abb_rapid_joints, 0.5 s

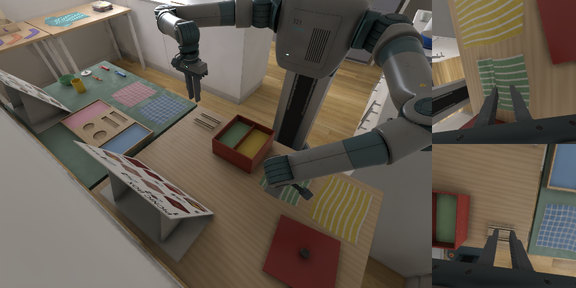R joints 84 59 -78 124 -89 98 -115, 496 -304 189, 0 0 -100, -1 -100 0, 25. L joints 88 25 -110 77 -64 90 -44, 563 172 52, -52 1 -86, 86 -1 -52, 28. Torso joints 670. Base. Camera 1027 232 722, -52 -42 -75, -60 80 -3
T_ROB_R: MoveAbsJ [83.8,58.9,-77.7,124.0,-89.4,97.6,-114.9], vmax, fine, tool0;
T_ROB_R: g_MoveTo 25.5;
T_ROB_L: MoveAbsJ [87.6,25.3,-110.3,76.7,-63.9,89.8,-43.8], vmax, fine, tool0;
T_ROB_L: g_MoveTo 28.2;
Set_torso [669.8];
Set_base [0.0,0.0,0.0];

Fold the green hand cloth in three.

T_ROB_R: MoveAbsJ [83.2,59.0,-78.0,124.0,-90.1,97.2,-114.9], vmax, fine, tool0;
T_ROB_L: MoveAbsJ [92.1,31.3,-112.4,94.9,-80.0,73.9,-30.3], vmax, fine, tool0;
Set_torso [675.5];
Set_base [0.1,0.0,0.0];
